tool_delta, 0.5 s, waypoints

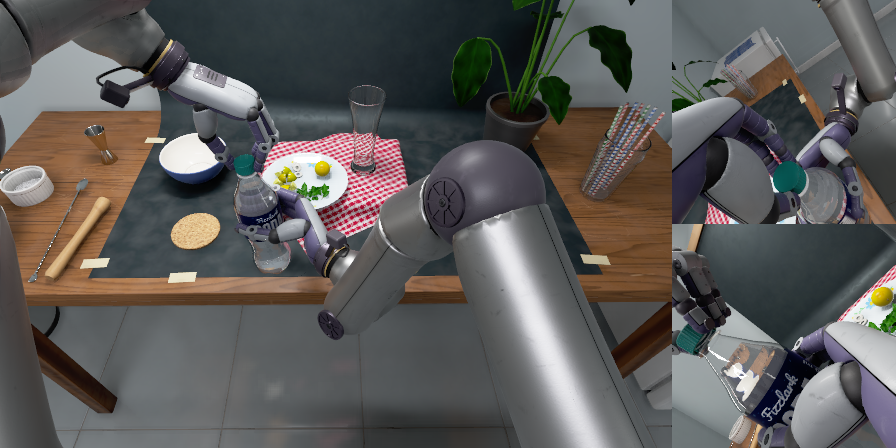R -150 496 472, -99 -1 10, 10 1 99, 51, tips 17 19 136, 26 88 138, 6 85 138, -15 87 134. L -140 388 478, 7 100 -3, -100 7 -6, 22, tips 12 -32 136, 24 -72 137, 5 -68 138, -13 -67 134. Camera 635, 0 74 67, 100 1 0

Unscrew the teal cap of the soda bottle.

R500500500499500500485t501536489i500480497m500490497r498495500 L501500499500500451478t512478493i499513496m500510495r500500500
